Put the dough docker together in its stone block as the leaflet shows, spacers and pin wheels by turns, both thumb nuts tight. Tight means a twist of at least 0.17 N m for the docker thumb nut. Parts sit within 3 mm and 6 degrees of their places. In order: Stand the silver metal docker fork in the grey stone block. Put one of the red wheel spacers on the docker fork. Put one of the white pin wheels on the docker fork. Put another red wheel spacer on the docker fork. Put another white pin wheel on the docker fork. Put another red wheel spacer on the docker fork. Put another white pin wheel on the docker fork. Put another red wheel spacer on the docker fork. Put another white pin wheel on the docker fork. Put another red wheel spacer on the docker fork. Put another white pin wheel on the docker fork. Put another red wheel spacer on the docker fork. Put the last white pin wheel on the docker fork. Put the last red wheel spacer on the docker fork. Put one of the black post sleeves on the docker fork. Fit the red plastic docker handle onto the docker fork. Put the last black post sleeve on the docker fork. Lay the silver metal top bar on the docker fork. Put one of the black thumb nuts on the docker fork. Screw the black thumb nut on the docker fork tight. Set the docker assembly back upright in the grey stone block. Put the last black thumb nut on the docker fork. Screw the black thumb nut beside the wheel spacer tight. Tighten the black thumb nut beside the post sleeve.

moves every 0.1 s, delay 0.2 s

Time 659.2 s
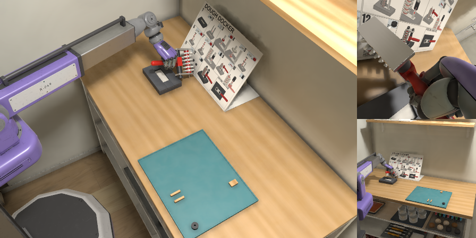C552 R485779538493599488586500449000t519552616i525559622m505542617r492529562l483532556e446727536

Rt500509495i497489496m500502501
Rt501512493i498489496m500501501
Rt501516492i496486495m500501501
Rt501512494i497489496
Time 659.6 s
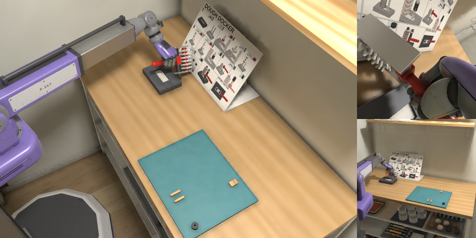C552 R485779539493599488586500449000t518552616i524557622m505540616r492528561l483531556e446727537

Rt503513492i497490496m500499499
Rt503514492i497490496m500498499
Rt503513492m500498498
Rt503513493i497493497m499498499
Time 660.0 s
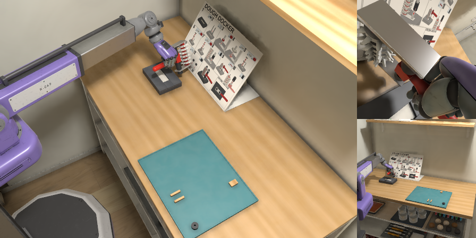C552 R485779539493599488586500449000t516557614i523549619m505539616r492529562l483532556e446727537

Rt503513493i496493497m499497499
Ri496491496
Rt503513492
hold
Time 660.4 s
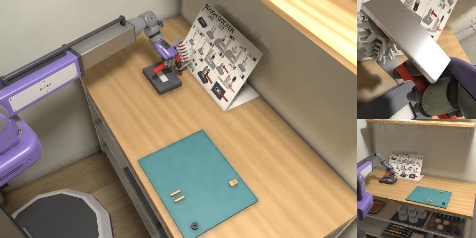C552 R485779539493599488586500449000t516559614i522547618m504536615r492528561l483531555e446727537

hold
Ri498491496m500499499
hold
Rm500499500
